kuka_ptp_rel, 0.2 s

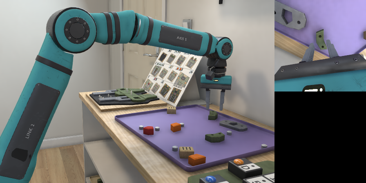R joints -20 21 80 0 79 -44, 817 270 50, 0 0 -100, -90 44 0, 39. Base. Camera 372 -739 333, 14 97 -21, 99 -14 0

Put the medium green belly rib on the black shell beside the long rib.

PTP_REL {A1 -0.41, A2 0.51, A3 -1.23, A4 -0.04, A5 0.78, A6 -4.46}
GRIP(36.4)
